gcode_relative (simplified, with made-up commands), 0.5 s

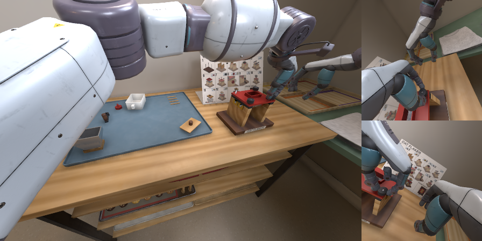R 704 -590 166, 11 5 -99, 99 11 11, 45, tips 22 25 153, 29 90 155, 6 91 154. L 690 -451 167, 0 0 -100, -56 83 0, 8, tips 17 -38 153, 27 -78 155, 9 -56 86. Camera 263 -9 400, 78 -8 -62, -11 -99 0

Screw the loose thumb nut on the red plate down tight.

T1 G91 G1 X0.0 Y0.0 Z0.0 A0.0 B0.0 C0.0 S45.4
T2 G91 G1 X0.0 Y0.0 Z0.0 A0.0 B0.0 C0.0 S12.5
T2 M100 (thumb) -1.2 14.1 1.1
T2 M100 (index) 3.1 -12.7 2.3
